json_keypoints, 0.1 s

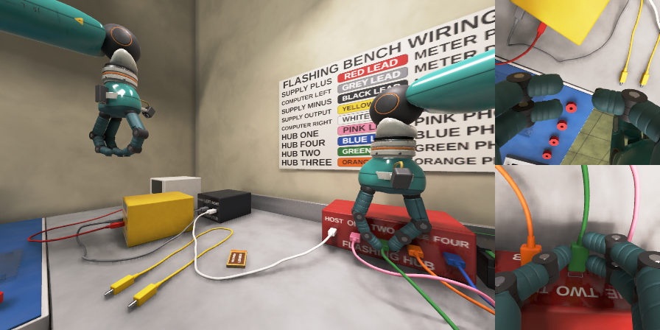R 552 29 51, -1 6 -100, -14 99 6, 9, tips 0 -13 145, 12 12 146, -12 14 147. L 295 475 203, 0 0 -100, 30 -95 0, 22, tips 0 20 130, 12 -19 130, -12 -19 130. Base. Head 36 0. Camera 171 53 185, 81 59 0, 59 -81 0
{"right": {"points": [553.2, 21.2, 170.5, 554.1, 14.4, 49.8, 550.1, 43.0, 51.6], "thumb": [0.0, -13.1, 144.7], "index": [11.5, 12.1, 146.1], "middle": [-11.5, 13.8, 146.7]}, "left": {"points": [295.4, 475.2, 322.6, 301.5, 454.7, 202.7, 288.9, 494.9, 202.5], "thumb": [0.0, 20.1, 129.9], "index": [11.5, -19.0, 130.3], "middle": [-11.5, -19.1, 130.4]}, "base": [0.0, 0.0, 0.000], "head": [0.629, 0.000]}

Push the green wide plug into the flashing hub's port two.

{"right": {"points": [558.4, 20.3, 170.5, 559.1, 17.9, 50.1, 556.4, 37.7, 51.3], "thumb": [0.0, -1.1, 139.4], "index": [11.5, 3.4, 142.8], "middle": [-11.5, 2.7, 142.6]}, "left": {"points": [296.1, 475.3, 322.2, 302.2, 454.7, 202.3, 289.4, 495.1, 202.2], "thumb": [0.0, 20.9, 129.5], "middle": [-11.5, -19.6, 130.9]}, "base": [0.1, 0.1, 0.000], "head": [0.627, 0.000]}
